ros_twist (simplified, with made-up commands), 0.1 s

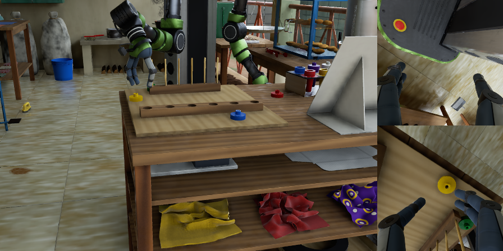R 329 -535 877, 1 0 -100, -97 -23 -1, 56, tips 0 -37 145, 12 36 146, -12 36 147. L 37 206 525, -38 -14 -91, -86 -31 41, 126, tips 0 75 145, 12 -74 147, -12 -74 146. Base. Camera 1486 -1169 1179, -76 55 -33, 58 81 1

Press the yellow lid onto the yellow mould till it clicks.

right_twist: {linear: {x: -0.008, y: -0.010, z: -0.015}, angular: {x: 0.00, y: 0.00, z: 0.00}}
right_gripper: {position: 0.056}
right_thumb: {thumb_x: 0.000, thumb_y: 0.000, thumb_z: 0.000}
right_index: {index_x: 0.000, index_y: 0.000, index_z: 0.000}
right_middle: {middle_x: 0.000, middle_y: 0.000, middle_z: 0.000}
left_twist: {linear: {x: 0.000, y: 0.000, z: 0.000}, angular: {x: 0.00, y: 0.00, z: 0.00}}
left_gripper: {position: 0.126}
left_thumb: {thumb_x: 0.000, thumb_y: 0.000, thumb_z: 0.000}
left_index: {index_x: 0.000, index_y: 0.000, index_z: 0.000}
left_middle: {middle_x: 0.000, middle_y: 0.000, middle_z: 0.000}
cmd_vel: {linear: {x: 0.000, y: 0.000}, angular: {z: 0.00}}
